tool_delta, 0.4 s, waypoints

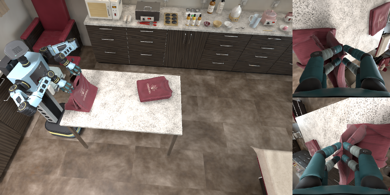R -658 1250 919, 52 85 -8, -84 53 14, 0, tips 18 -5 131, 19 10 131, -19 8 131, -19 -8 132. L -629 1253 1123, 52 85 -7, 84 -53 -14, 0, tips 19 10 129, 19 -6 127, -19 -8 128, -19 9 129. Base. Camera 1540, 1 83 56, 100 -1 0

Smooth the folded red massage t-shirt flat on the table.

R500500502500500500500t500524486i500466478m500467478r500533478 L500501501500500500500t500483491i500521487m500525485r500474483 B549501500
